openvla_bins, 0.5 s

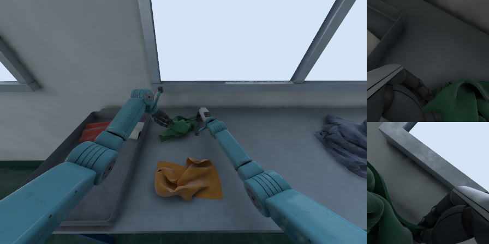R 95 -29 759, -18 18 97, -10 -98 16, 0, tips 14 38 126, 21 50 126, 4 51 125. L -69 8 662, 78 49 39, 56 -26 -79, 12, tips 15 -33 124, 21 -59 125, 4 -61 125. Base. Head 0 40. Camera 499, 0 -77 -64

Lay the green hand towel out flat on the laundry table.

128 128 128 128 128 128 0 128 128 128 128 128 128 128 128 128 127 129 130 128 128 128 0 128 122 128 128 134 128 128 135 128 128 128 128 128 128
